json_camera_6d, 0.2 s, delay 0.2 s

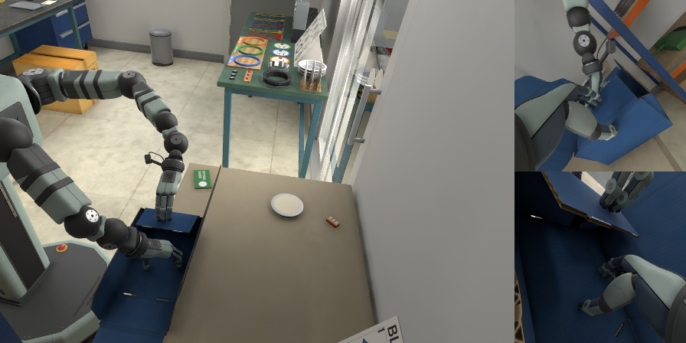R -259 251 923, -8 78 62, 91 -19 36, 60, tips 13 4 105, 18 75 105, 3 76 105, -11 76 102. L -264 115 969, -8 94 32, -2 -33 94, 51, tips 13 -12 105, 18 -75 105, 4 -77 105, -11 -75 102. Base. Camera 1628, 9 -78 -62
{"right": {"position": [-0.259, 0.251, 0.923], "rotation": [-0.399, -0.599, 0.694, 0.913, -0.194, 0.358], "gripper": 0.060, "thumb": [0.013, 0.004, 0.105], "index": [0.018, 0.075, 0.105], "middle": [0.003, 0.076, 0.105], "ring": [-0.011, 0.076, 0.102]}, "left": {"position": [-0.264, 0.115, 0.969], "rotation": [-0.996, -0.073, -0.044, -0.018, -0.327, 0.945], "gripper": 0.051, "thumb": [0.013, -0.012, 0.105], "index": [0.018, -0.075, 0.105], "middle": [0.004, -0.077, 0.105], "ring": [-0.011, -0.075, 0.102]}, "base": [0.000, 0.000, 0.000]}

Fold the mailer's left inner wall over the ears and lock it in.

{"right": {"position": [-0.262, 0.257, 0.928], "rotation": [-0.399, -0.604, 0.689, 0.912, -0.187, 0.364], "gripper": 0.063, "thumb": [0.014, 0.002, 0.104], "index": [0.018, 0.075, 0.105], "middle": [0.002, 0.080, 0.106], "ring": [-0.011, 0.076, 0.102]}, "left": {"position": [-0.264, 0.117, 0.972], "rotation": [-0.996, -0.071, -0.052, -0.025, -0.335, 0.942], "gripper": 0.058, "thumb": [0.013, -0.004, 0.105], "index": [0.018, -0.075, 0.105], "middle": [0.003, -0.074, 0.106], "ring": [-0.011, -0.075, 0.102]}, "base": [0.000, 0.000, 0.000]}
